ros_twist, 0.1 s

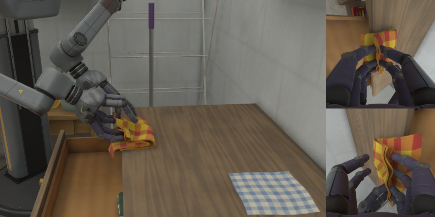R 748 -132 838, 53 61 -59, -42 -41 -81, 57, tips 22 -38 176, 22 38 176, -22 38 176, -22 -38 176. L 669 -98 844, 55 31 -78, 53 59 61, 1, tips 22 2 176, 22 -18 176, -22 -17 176, -22 4 177. Camera 1467 -866 1314, -57 73 -38, 79 62 1

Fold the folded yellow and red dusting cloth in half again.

right_twist: {linear: {x: 0.001, y: -0.003, z: -0.010}, angular: {x: -0.21, y: 0.17, z: 0.00}}
right_gripper: {position: 0.046}
right_thumb: {thumb_x: 0.000, thumb_y: 0.015, thumb_z: 0.000}
right_index: {index_x: 0.000, index_y: -0.015, index_z: 0.000}
right_middle: {middle_x: 0.000, middle_y: -0.016, middle_z: 0.000}
right_ring: {ring_x: 0.000, ring_y: 0.015, ring_z: 0.000}
left_twist: {linear: {x: 0.000, y: 0.000, z: 0.000}, angular: {x: 0.00, y: 0.00, z: 0.00}}
left_gripper: {position: 0.000}
left_thumb: {thumb_x: 0.000, thumb_y: 0.000, thumb_z: 0.000}
left_index: {index_x: 0.000, index_y: 0.000, index_z: 0.000}
left_middle: {middle_x: 0.000, middle_y: 0.000, middle_z: 0.000}
left_ring: {ring_x: 0.000, ring_y: 0.000, ring_z: 0.000}
